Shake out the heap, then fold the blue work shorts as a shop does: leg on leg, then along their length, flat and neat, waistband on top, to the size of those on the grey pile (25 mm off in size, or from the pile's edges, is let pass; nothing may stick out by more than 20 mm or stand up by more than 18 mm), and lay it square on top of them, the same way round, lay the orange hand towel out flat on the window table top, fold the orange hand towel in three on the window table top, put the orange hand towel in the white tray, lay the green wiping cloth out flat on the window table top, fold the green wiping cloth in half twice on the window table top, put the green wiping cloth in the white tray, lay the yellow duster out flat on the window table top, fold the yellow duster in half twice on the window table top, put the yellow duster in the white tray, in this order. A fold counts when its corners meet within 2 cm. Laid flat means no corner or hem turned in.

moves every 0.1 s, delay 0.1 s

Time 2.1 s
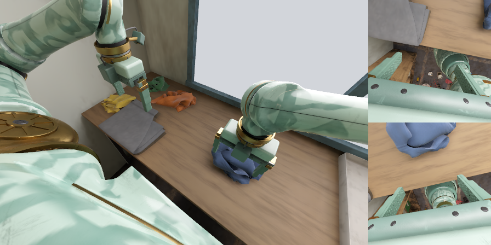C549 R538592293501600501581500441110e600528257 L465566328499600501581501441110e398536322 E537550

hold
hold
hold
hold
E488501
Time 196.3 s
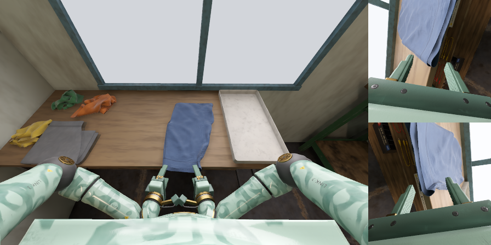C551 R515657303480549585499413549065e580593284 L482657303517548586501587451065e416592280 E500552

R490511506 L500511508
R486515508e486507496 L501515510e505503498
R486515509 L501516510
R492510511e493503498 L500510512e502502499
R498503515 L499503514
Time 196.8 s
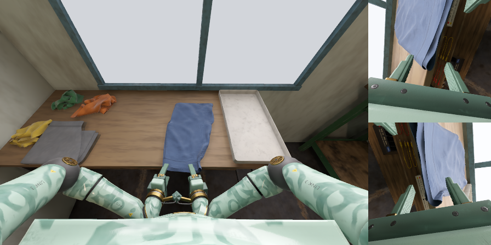C551 R510663306481548585499413549065e574596283 L482663307517548586501587451065e418594279 E500552

R502500517 L499500516
R501498516500500500496 L500498515500500500496
R501493511 L500493510
R500487506500500500495 L500488505500500500492
R500485503 L501486503
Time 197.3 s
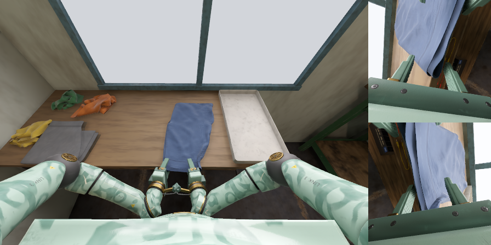C551 R509663314481549585499413549061e574594285 L482663314517548586501587451061e417591282 E500552

R500487503500500500493e504493506 L502487503500500500493
R501492507 L501492507
R501499510500500500492 L499498511500500500492e502494508
R500502510 L499502510
R499502507500500500490 L500503506500500500490
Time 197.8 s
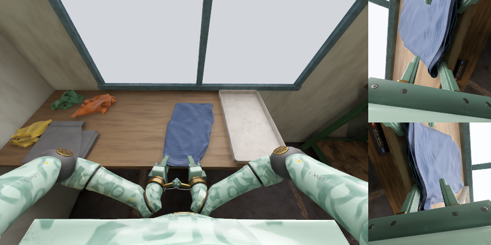C551 R510658317481549585499413550041e576591288 L482658318517548586501587451041e416588284 E500552

R499503502 L500503502
R499504498500500500491 L500504498500500500490
R499505496 L500504496
R499505496500500500492 L500504497500500500490
R500504497 L500504497500500500490
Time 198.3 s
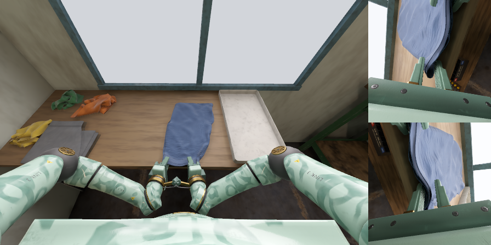C551 R509660318481549585499413550022e575591288 L482660318517548586501587451021e417589285 E500552

R500503497 L500504497
hold
hold
hold
L499500500500500500504
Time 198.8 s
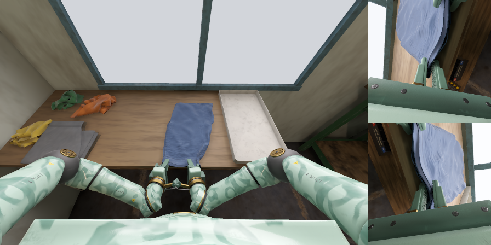C551 R509662317481549585499413550014e574592287 L482662317517548586501587451011e417590284 E500552

L499500500500500500494
L500500500500500500492
hold
hold
hold
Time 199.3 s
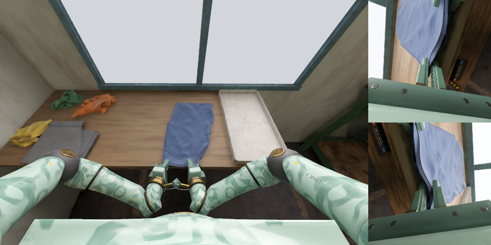C551 R509662317481549585499413550014e574592287 L482662317517548586501587451007e417590284 E500552

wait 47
L500499500500500500505
hold
L500500500500500500495
L500500500500500500494
L500500500500500500494
L500499500500500500494
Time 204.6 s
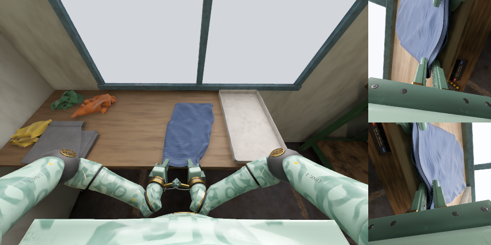C551 R509662317481549585499413550014e574592287 L482662317517548586501587451012e417590284 E500552

L500499500500500500495
hold
hold
hold
L500500499
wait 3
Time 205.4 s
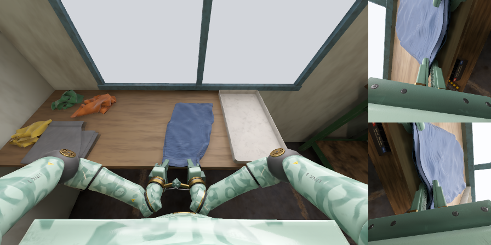C551 R509662317481549585499413550014e574592287 L482662317517548586501587451006e417590284 E500552

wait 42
R503501500
R506501500
R509500500e505496502
R510500500
R510500500 L500500500
R511499500e512500497
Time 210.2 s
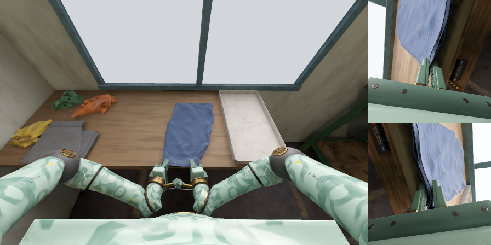C551 R512662317480549585499413550014e576591288 L482662317517548586501587451006e417590284 E500552

R510498500
R510499500e512501495
R509500501
R508500500
R505499500
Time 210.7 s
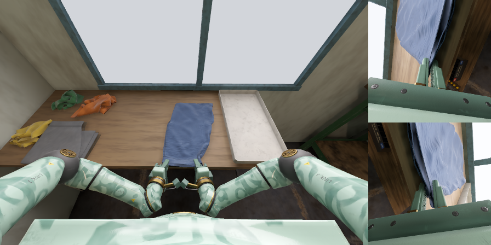C551 R517662317481549585499413550014e582591286 L482662317517548586501587451006e417590284 E500552

hold
hold
hold
R502500500
R504500500
R506499500
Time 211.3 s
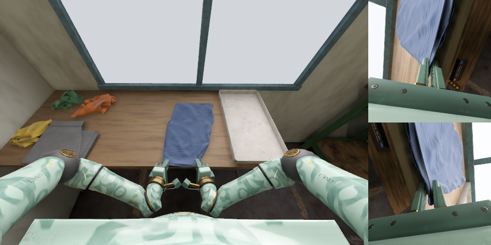C551 R519662317481549585499413550014e583591286 L482662317517548586501587451006e417590284 E500552

R506499500
R507500500
R508500499
R507500499
R505500500
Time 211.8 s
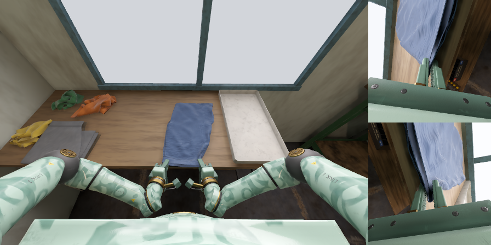C551 R522662317481549585499413550014e586590286 L482662317517548586501587451006e417590284 E500552

hold
hold
hold
hold
hold
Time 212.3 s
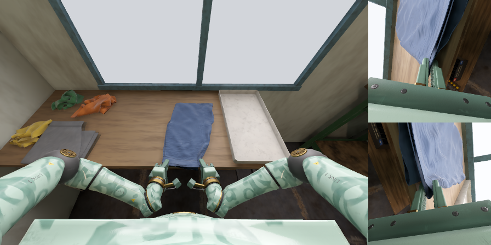C551 R524662318481549585499413550014e587589286 L482662317517548586501587451006e417590284 E500552

hold
R502498494500500500511
R504497488500500500526
R505499485
R505506479499500500518
R503508484
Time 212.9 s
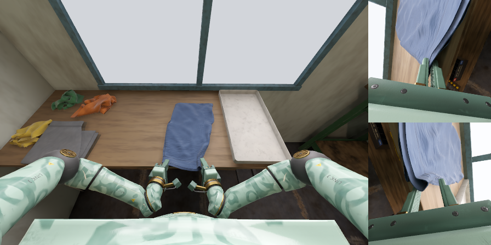C551 R525661314481549585499413550040e589590284 L482662317517548586501587451006e418590284 E500552

R500513488500500500504
R494512494
R489507499
R486503503
R484501506
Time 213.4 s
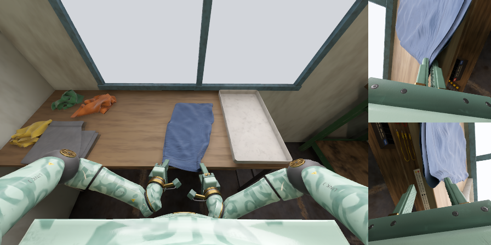C551 R523666309480548585499413549060e586595280 L482662317517548586501587451006e417590284 E500552

R487497510
R490492511500500500494
R495487508
R498485505500500500490e503492508
R499486506
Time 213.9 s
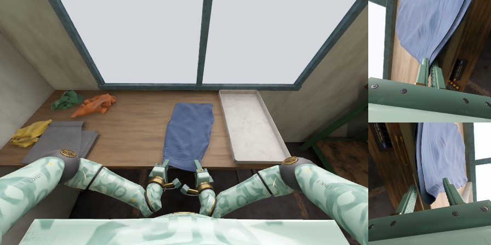C551 R517664313481549585499413549054e583594282 L482662317517548586501587451006e417590284 E500552

R499488508500500500490
R500494510
R500500510500500500489
R499504505
R499505499500500500490
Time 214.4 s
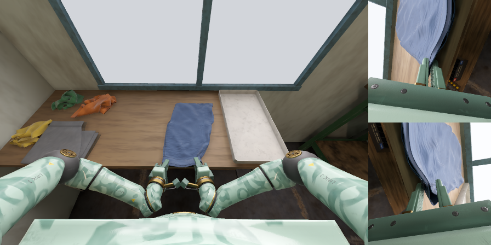C551 R517660318481549585499413550025e584591285 L482662317517548586501587451006e417590284 E500552

R500505497
R501504497
hold
R501501499
hold
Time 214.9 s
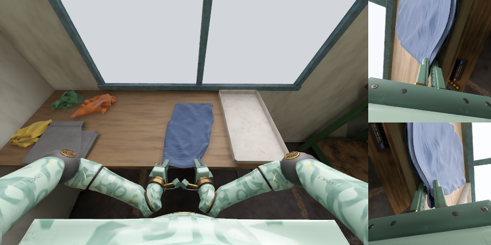C551 R517662317481549585499413550015e583592284 L482662317517548586501587451006e417590284 E500552

hold
R500500500500500500493
hold
hold
hold
R500499500500500500497
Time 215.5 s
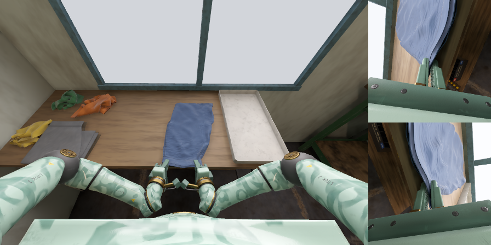C551 R517662317481549585499413550008e583592284 L482662317517548586501587451006e417590284 E500552

hold
hold
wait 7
R499494496498500500500 L500494497498500500500
R499488492495500500500 L500487494495500500500
R500481490491500500500e512488508 L500480491491500500500
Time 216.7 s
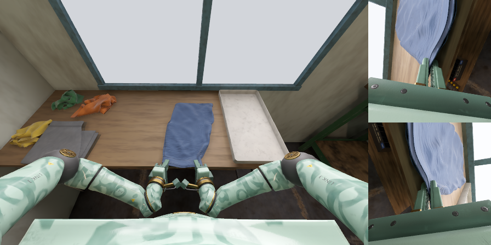C551 R517661316481550584499414551006e584592284 L482661317517549585501587450006e417589284 E500552

R501476489488500500500 L499475489488500500500e485482510
R500473489487500500500 L499472488487500500500
R500472489486500500500 L499472487486500500500
R501472490485500500500e512480510 L499473488485500500500e488478509
R501472491484500500500 L500473491484500500500
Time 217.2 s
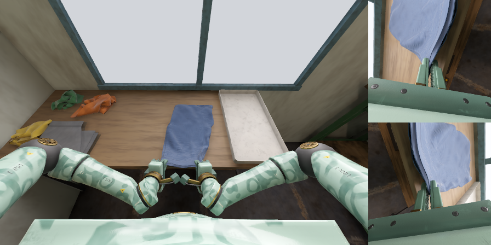C551 R517648310481567572499427568006e591584288 L481648311517566573501574433006e409580287 E500552

R500472492483500500500 L501473493484500501500
R500471492483500500500 L501472494483500501500
R500471491483500500500e505475514 L500471492483500500500
R500472492483501500500 L499470491483500500500e494468512
R499471494483501499500 L500471493483500500500
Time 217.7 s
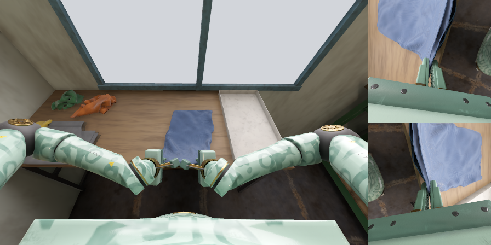C551 R517633306480585548498450587006e596572295 L481633306517585550500551414006e404567293 E500552

R499469495483500499500 L501470496483499500500
R499469495483500500500 L501469497483499500500
R499468496483500500500 L500468497483500500500
R500468497483500500500 L500467497483500500500
R501468497484501500500 L500468497484500501500
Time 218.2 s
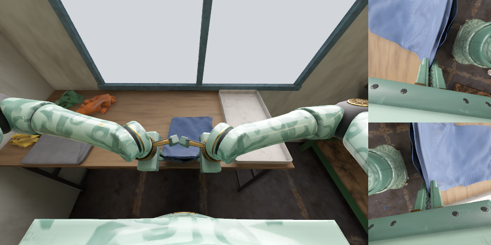C551 R517617303481596520498479598006e597557301 L481617303518596522501522403006e401550298 E500552

R500473497487501500500 L501474497487500500500
R499481499490500500500 L501481498490499500500
R498490499 L500490499
R499496500 L500496500498500500500
hold
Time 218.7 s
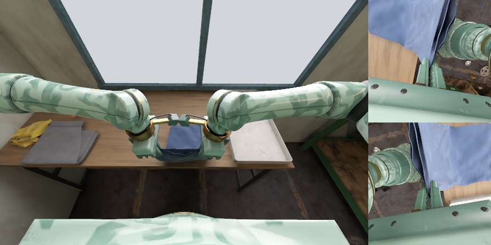C551 R517605301481598500498499600006e598547303 L481606302518598502501502400006e401539299 E500552

hold
hold
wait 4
R500495500 L499495499
R500490500 L499490499
R501482499 L499484499
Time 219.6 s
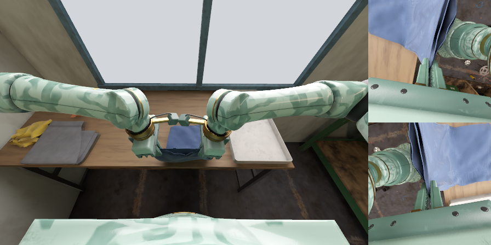C551 R517604302481598501499499600006e598546303 L481605302518598502501501400006e400539299 E500552

R502477497 L500479499
R501475497499500500500 L500476499
R500475497 L501475499
R500480498 L500479499
R500487499 L500486499
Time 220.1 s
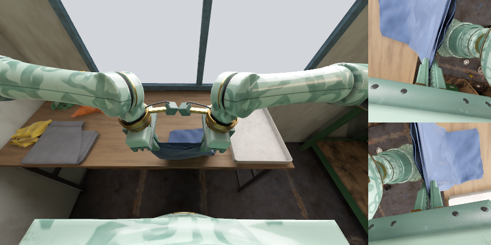C551 R517593301481598500499500600006e599537303 L481594302518598502501502400006e400531298 E500552

R500493500 L500493499
hold
hold
hold
hold
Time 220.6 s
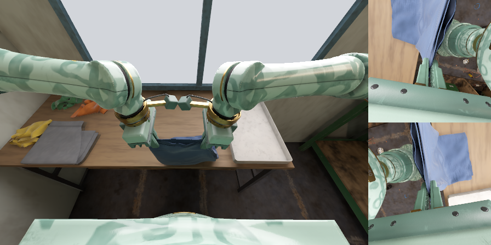C551 R518590301481598500498500600006e599535303 L481590302518598502501502400006e400528298 E500552

hold
R500499499
hold
hold
R500499499
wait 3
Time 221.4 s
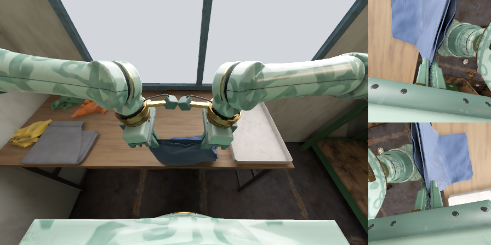C551 R517590301481598500498500600006e599534304 L481590302518598502501501400006e400528298 E500552

R500505501 L499505501
R500512504 L499511503
R500521508 L499520506
R501527511 L499525509
R501526514 L500525514
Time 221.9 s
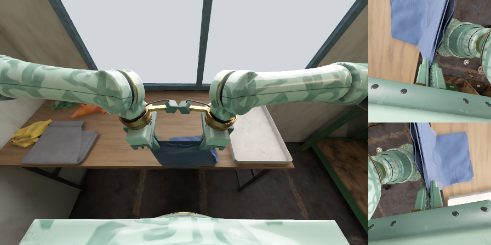C551 R517596303481598500498500600006e599538304 L481597304518598501501501400006e400532298 E500552

R500521517499500500500 L500522519499500500500
R498516522498500500500 L499516524498500500500
R498512527498500500500 L499512528498500500500
R498509530498501500500e493511502 L499511529497500500500
R498509530497501500500 L498512529497500500500
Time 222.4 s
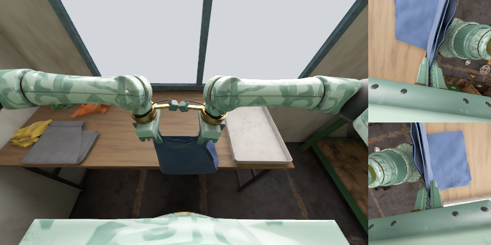C551 R517606315481598496498503600006e597547304 L481607316518598498501498400006e402540299 E500552

R498511530497500500500 L498512528498500500500
R498512530498500500500 L497511527498500500500
R499513529498500500500 L498511527498500500500
R499511527 L499511526498499500500
R500508521499500501500 L500508521
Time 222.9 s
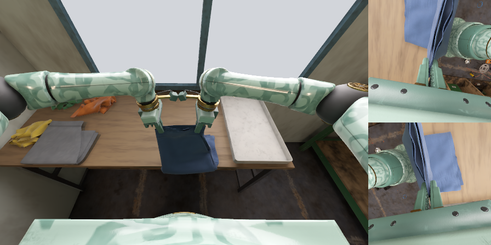C551 R516612331482598491498509600006e590551305 L479613331518598492500492400006e407545302 E500552

R500505514 L500505514500500500500
R500502507 L500502507500500500500
hold
hold
hold
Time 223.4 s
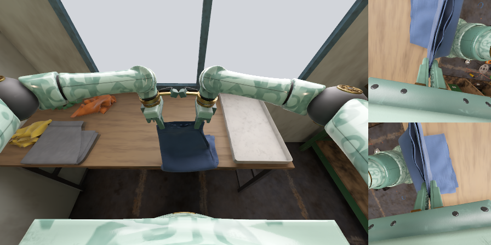C551 R516615336481598490498510600006e587554306 L479615336518598491501491400006e410547303 E500552

hold
hold
hold
hold
L500499500
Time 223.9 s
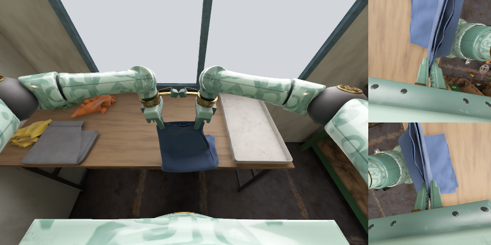C551 R516615336481598490498510600006e587553306 L479615336518598491501491400006e410547303 E500552

hold
Re500502502 Le499502501
R500498499e501504503 L500499499e497504502
Re502505504 Le497505502
Re502505504 L500498500e497505503
Re502506505 Le497506503
Re502506506 L500498499e496507504
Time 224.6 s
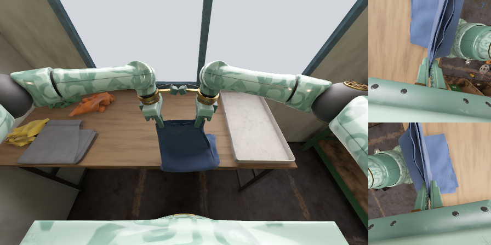C551 R516609335481598490498509600006e588551306 L479610335518598491501491400006e409544303 E500552

Re502507506 Le496507504
Re502508506 Le497508504
Re502508506 Le497508504
Re502508506 Le497509504
Re501508506 Le497508504
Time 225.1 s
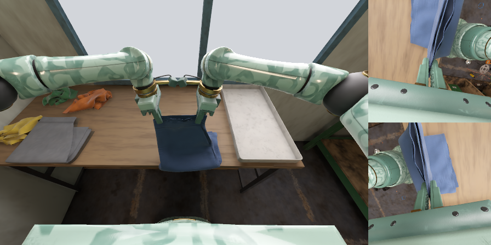C551 R516599332481598491498509600006e590544306 L479599331518598492501491400006e407538302 E500552

Re501507506 Le498508504
Re501507506 Le498508504
Re501507506 Le498508504
Re501507506 Le498508504
Re501507506 L500500500e498508504
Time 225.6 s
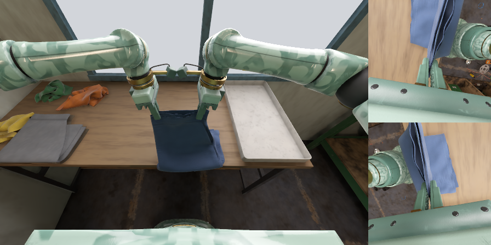C551 R516588328481598490498509600006e591538305 L479589328518598492501491400006e406531300 E500552

Re501507506 Le498508504
R500500500e500507506 Le498508504
Re500507506 Le498508504
R500500499499500500500e500506505 L500500499e499506503
Re500504503 Le499504502
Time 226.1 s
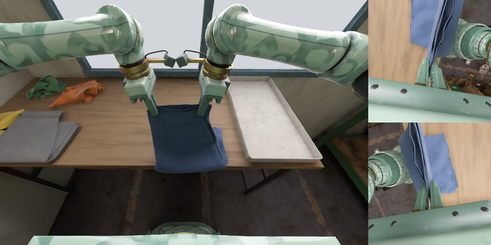C551 R516578324481598490498509600006e592531303 L479578323518598492501491400006e405525298 E500552

Re499502502 Le500503502
L500500499
hold
hold
hold
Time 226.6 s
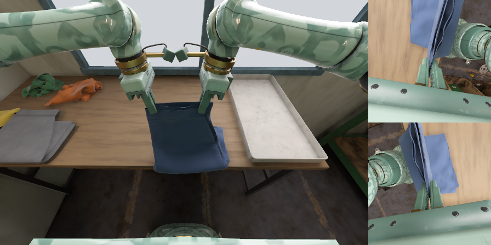C551 R516574322481598490498510599006e592529303 L479575322518598491501491400006e404523297 E500552

hold
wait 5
R499504503 L500504503499500500500
R499508507499500500500 L500508507
R499514513497500500500 L499514512497500500500
R499517518496500500500 L499517516496500500500
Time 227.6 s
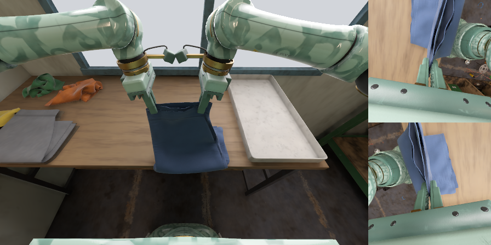C551 R515576324481598489498511599006e591530303 L479577323518598490501490401006e405525298 E500552

R499518520496500500500 L499519519496500500500
R499518519497500500500 L499519519497500500500
R499519519497500500500 L498519519497500500500
R499521519497500500500 L498519519497500500500
R499522518497500500500 L499522518497500500500
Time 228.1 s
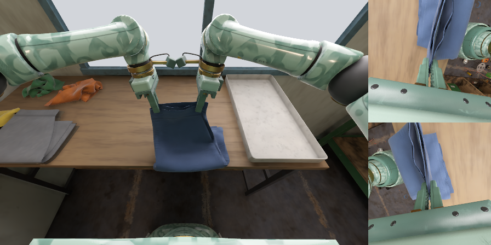C551 R515586334481596481498518598006e585537306 L479587333518597483501483402006e411532301 E500552

R499523517498501500500 L499524516498500500500
R499525515498501500500 L500524514498500500500
R500526513498500500500 L499524512498500500500
R500527511498500500500 L499525510498500500500
R499527509 L499526509
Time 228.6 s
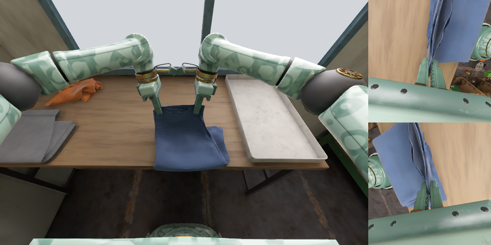C551 R514599343481595476498524597006e576545307 L478600342518596477501477403006e418540304 E500552

R500527506500500500500 L499527507
R501526505 L500528505
R501521504 L500522503
R500514503 L500514502
R500506501 L499506500500500500500
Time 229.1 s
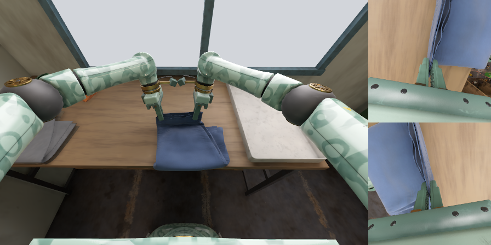C551 R514613346481595474498526597006e571553306 L478614345518595476501476403006e423549304 E500552

R500502500 L499502499
hold
hold
R500498500501500500515 L500500502501500501504
R500498502502500500519 L500499503503500501518
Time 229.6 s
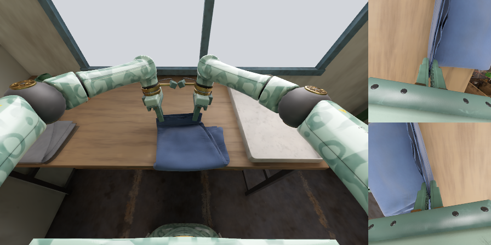C551 R514615347481595475498525597006e570554306 L478616345518595476501476403006e423550304 E500552

R500498504503500500500 L500499504504500500500
R499498505504500500513 L500498505504500499514
R499498506505500500500 L499498506504500500500
R499498507506500500500 L500498507505500500500
R499497512507500500500 L500496512507500500500
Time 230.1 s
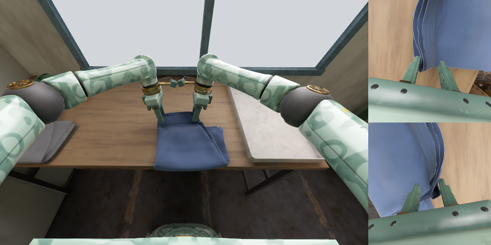C551 R514615349481596481498519598038e571554306 L478615348518597482501482402038e423550304 E500552

R500495517509500500500 L500495517509500500500
R500493519510500500500 L501494520511500500500
R501490518511500500505 L502492519511500500505
R503484514510500500500 L500484514510500500500e493489501
R506477510509500500500 L496477509509500500500
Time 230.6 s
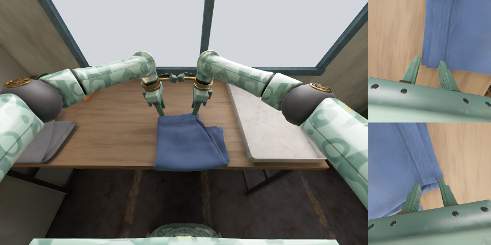C551 R514612358481598497498503600042e571552306 L478613357517598498501498400042e422549304 E500552

R509473503508500500497 L493473503508500500497
R512471496507500500500 L491472496506500500500
R519476486504500500500 L486475486505500500500
R524481478503500500500 L481480478503500500500
R527483474502500500500e540488487 L478482475502500500500
